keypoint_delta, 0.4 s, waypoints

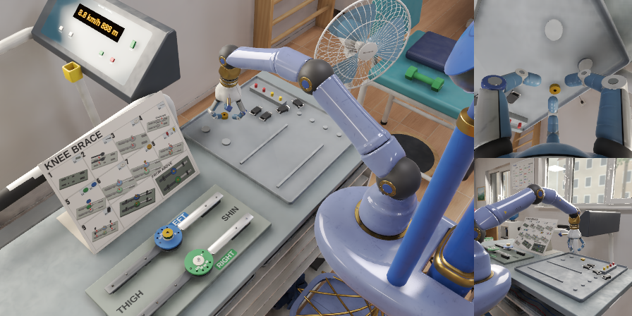R -25 1067 1239, -5 100 6, -88 -7 47, 41, tips 0 -28 133, 25 14 132, -25 14 133. Base. Camera 1138, 1 72 69, 100 -1 0

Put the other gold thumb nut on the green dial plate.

R499520546501502504492499506t500499500i500500499m500500500 B500500500
